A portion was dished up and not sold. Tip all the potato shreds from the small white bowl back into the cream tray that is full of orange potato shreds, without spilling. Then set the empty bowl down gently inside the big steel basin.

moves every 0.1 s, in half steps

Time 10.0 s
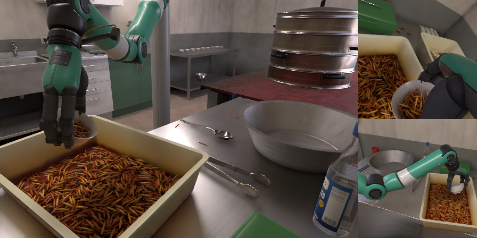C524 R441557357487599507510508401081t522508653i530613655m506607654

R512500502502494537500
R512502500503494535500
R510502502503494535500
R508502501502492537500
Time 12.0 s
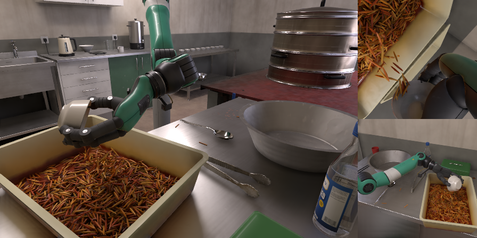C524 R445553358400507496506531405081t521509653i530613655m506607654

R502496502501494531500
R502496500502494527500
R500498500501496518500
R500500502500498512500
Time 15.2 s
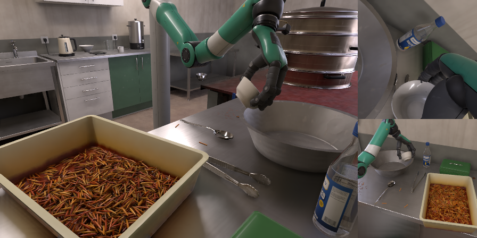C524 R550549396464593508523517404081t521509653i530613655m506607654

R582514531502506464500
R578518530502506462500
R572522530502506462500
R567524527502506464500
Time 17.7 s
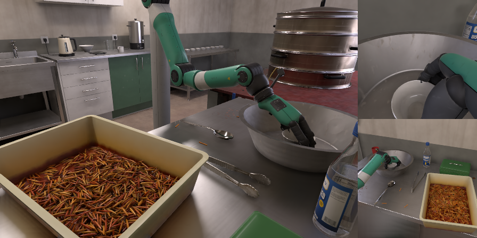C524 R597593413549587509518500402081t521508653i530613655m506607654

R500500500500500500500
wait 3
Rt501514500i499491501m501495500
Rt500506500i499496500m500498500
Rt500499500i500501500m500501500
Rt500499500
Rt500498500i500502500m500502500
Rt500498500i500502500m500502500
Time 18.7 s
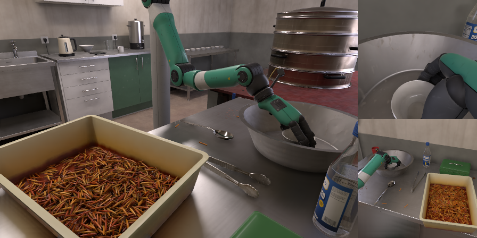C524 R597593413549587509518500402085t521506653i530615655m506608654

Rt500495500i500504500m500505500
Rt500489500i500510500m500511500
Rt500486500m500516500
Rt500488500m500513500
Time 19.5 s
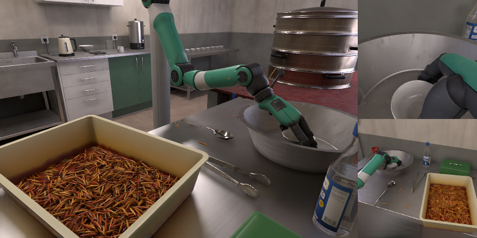C524 R597593413549587509518500402118t521489653i530628654m506627655

R494484499i500499500
R488462498
R482440497
R481422495
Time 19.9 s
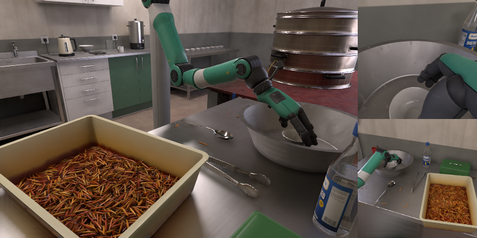C524 R594584413550586508517500402118t521489653i530627654m506627655

R481414495
R482408497
R482408497
R485408496
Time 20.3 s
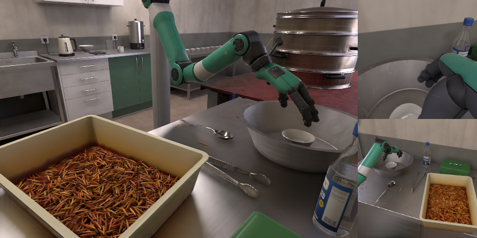C524 R590564412550586508517499401118t521489653i530627654m506627655

R486408496
R488418496
R490432496
R494452499
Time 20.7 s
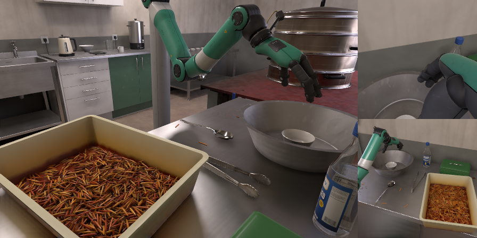C524 R587547411550586508517500401118t521489653i530627654m506627655

R498468500
R498484500
hold
R500500500
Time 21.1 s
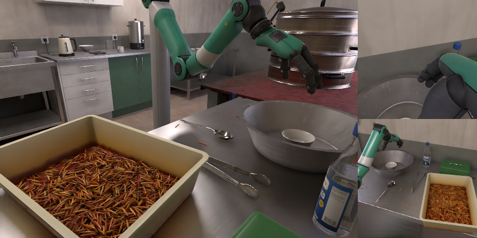C524 R587542411549587509517500402118t521489653i530627654m506627655

hold
hold
hold
hold
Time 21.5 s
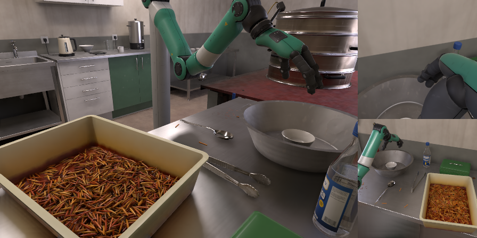C524 R587542411549587509518500402118t521489653i530627654m506627655

hold
hold
hold
hold
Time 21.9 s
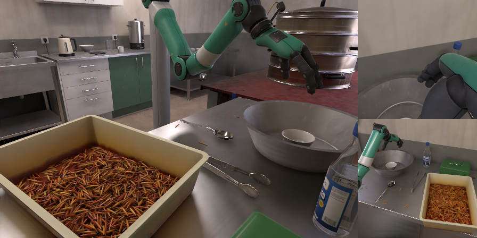C524 R587542411549587509518500402118t521489653i530627654m506627655

done
